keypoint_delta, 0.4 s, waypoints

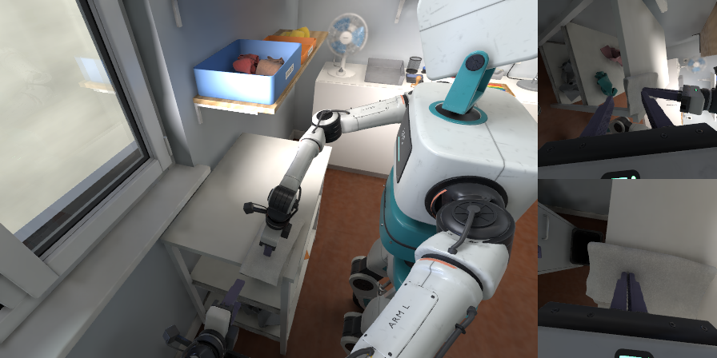R -20 744 489, -17 98 6, 33 -1 95, 4. L -104 717 333, 20 50 84, 20 -86 47, 60. Base. Camera 1545, -2 66 75, 100 2 0

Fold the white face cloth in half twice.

R498502499500500498503499507 L535564527499445506513467530 B500500500
